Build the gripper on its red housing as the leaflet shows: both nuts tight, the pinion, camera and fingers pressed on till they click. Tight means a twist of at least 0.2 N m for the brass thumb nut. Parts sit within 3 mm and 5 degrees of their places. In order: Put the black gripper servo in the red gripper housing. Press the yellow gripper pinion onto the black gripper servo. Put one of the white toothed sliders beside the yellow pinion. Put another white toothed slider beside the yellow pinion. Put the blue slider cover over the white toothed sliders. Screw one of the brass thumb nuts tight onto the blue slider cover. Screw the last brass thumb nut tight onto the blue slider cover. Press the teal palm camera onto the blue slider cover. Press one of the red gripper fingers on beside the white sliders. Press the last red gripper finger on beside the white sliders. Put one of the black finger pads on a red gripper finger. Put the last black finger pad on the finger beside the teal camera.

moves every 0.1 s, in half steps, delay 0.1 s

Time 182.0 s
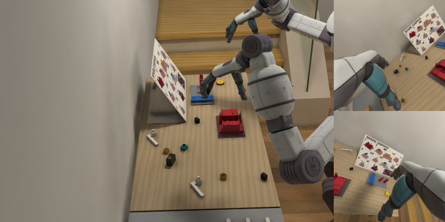C532 R582728760500600500405500532119t521487652i530630654m506630655e649736838 L543722626500600500595500469119t521514652i530370654m506370654e599755553

hold
B500501501
B499505503
B497509506
B496514509
B495518511
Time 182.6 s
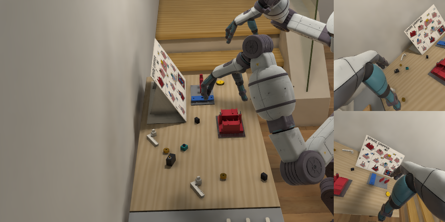C532 R581729757500600500405500531119t521487652i530630654m506630655e648737835 L543722623500600500595500469119t521514652i530370654m506370654e600755550

B494522514
B493526516
B492529518
B491531520
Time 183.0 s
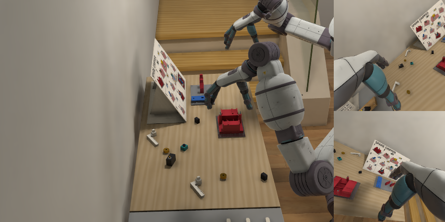C532 R577728741500600500404500527119t521487652i530630654m506630655e641737822 L545722606500600500596500473119t521514652i530370654m506370654e605755536

B491533521
B490535522
B490537523
B490537524
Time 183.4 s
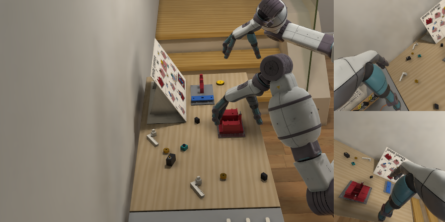C532 R573728717500600500402500521119t521487652i530630654m506630655e632736802 L550722579500600500598500480119t521514652i530370654m506370654e614755513

B490537524
B489536523
B490535522
B491533521
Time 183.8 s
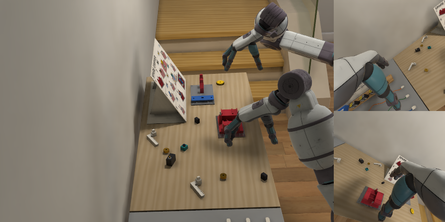C532 R570728689500600500401500513119t521487652i530630654m506630655e622736778 L557722550500600500599500487119t521514652i530370654m506370654e626755489

B491531520
B492528518
B493525516
B494521513
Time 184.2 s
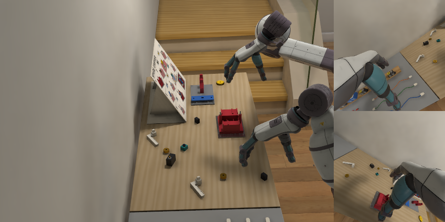C532 R570728665500600500400500507119t521487652i530630654m506630655e616736757 L565722525500600500600500493119t521514652i530370654m506370654e637755469

B495517511
B497513508
B498509506
hold
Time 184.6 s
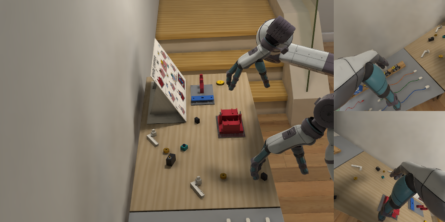C532 R570728651500600500400500504119t521487652i530630654m506630655e613736746 L570722512500600500600500496119t521514652i530370654m506370654e644755458

hold
hold
hold
Ri498500500m500488500
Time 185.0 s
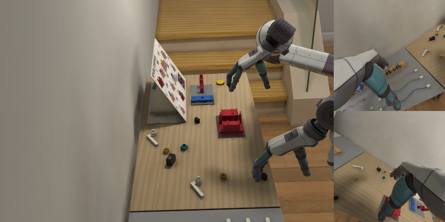C532 R570728650500600500400500503119t521487652i530630654m506630655e613736744 L571722511500600500600500497119t521514652i530370654m506370654e645755457

Ri495500500m500458491
Ri493500499m501433464
Ri494500499m503441446
Rm501468455
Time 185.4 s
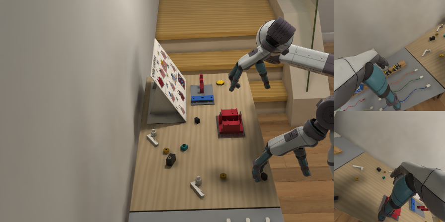C532 R570728650500600500400500503101t521486652i525629653m507586643e613736744 L571722510500600500600500497119t521514652i530370654m506370654e645755457

Rm501491478
Rm501497491
Rm500500493
Rt500501500i499493502
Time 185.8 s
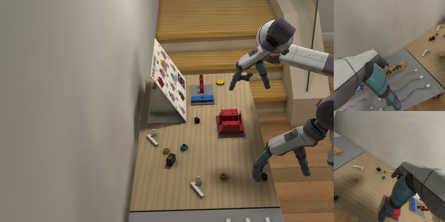C532 R570728650500600500400500503085t521486652i522629653m508554598e613736744 L571722511500600500600500497119t521514652i530370654m506370654e645755457

R490500499t500504501i500488502e504486503
R476500495500502500500t500507501i500486501e508472510
R451500490500506500500t500509501i500488500e508450507
R427500488500508500500t500511501i500490500e507434501
